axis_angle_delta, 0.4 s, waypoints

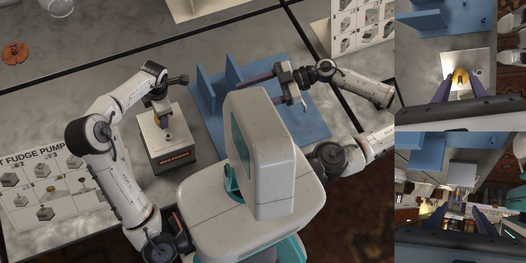R 370 -173 273, 22 93 -29, -97 23 0, 75. L 451 77 201, 0 0 -100, -100 3 0, 49. Base. Camera -189 240 1460, 39 -18 -90, -42 -91 -1

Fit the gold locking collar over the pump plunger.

right position: 0.0 0.0 0.0
left position: 0.0 0.1 -0.5; gripper: 3.9
base: 0.0 0.0 0.0
